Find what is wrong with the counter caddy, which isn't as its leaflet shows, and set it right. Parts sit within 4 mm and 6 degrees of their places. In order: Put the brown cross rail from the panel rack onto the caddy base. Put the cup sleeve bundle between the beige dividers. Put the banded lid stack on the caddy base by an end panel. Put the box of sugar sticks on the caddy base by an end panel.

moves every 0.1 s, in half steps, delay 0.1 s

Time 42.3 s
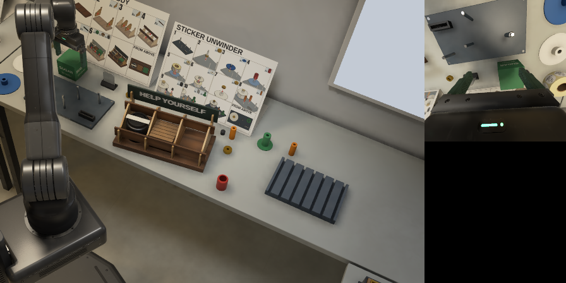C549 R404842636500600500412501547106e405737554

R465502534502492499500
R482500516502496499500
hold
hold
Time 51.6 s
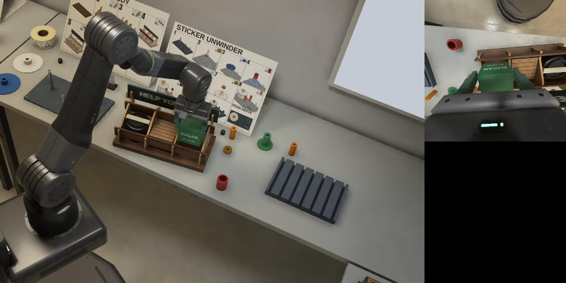C549 R519833549499600499404500527080e463711513

R499560498
R499548498
R499534498
R499524498
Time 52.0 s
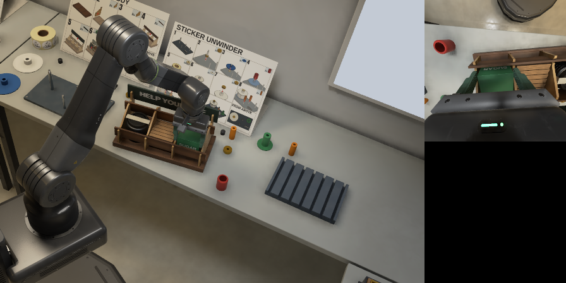C549 R519847549500600499404500527080e469717519

R499510498
hold
R499498498
hold
R499500498500500500510
R499500498499500498508
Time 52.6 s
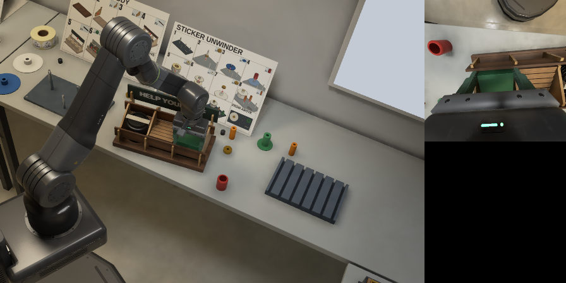C549 R519851549500600500404500527080e470719521

hold
R499500498
R499500498500500500500
hold
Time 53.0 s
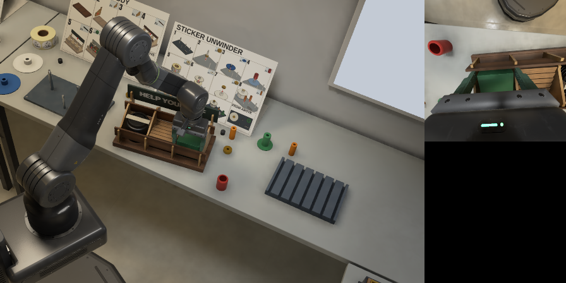C549 R519851549500600499404500527088e470719521

hold
hold
R499478498
R499454498
R494430495502500499500
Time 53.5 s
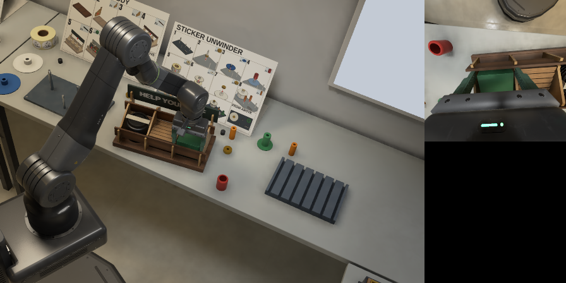C549 R519851549500600499404500527088e470718520

R487418492502500499520
R475418486
R466428481500500500522
R468448481
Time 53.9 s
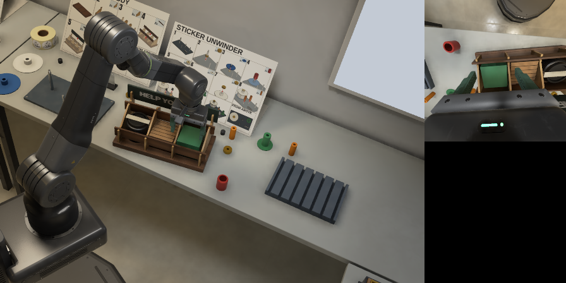C549 R516833548501600500404501527096e461709511

R479466488
R490484493
hold
hold
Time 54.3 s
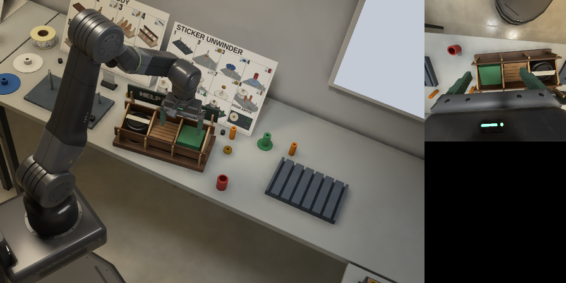C549 R512825545501600500404501527110e455704506

hold
hold
hold
hold
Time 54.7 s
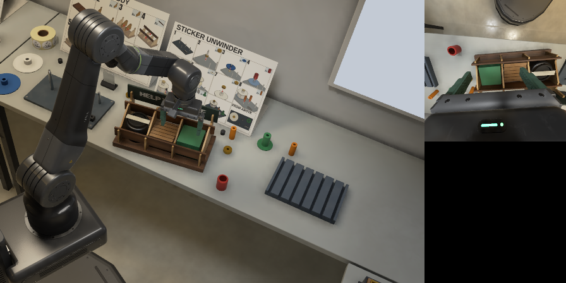C549 R512825545501600500404501527110e455704506

hold
hold
hold
hold
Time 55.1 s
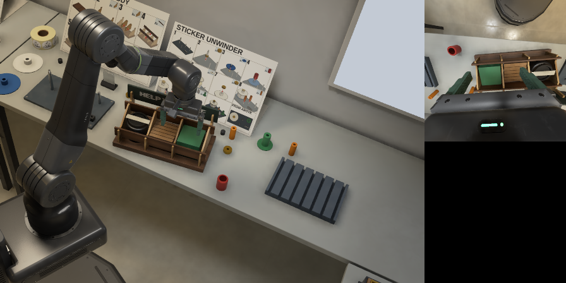C549 R512825545501600500404501527110e455704506

done
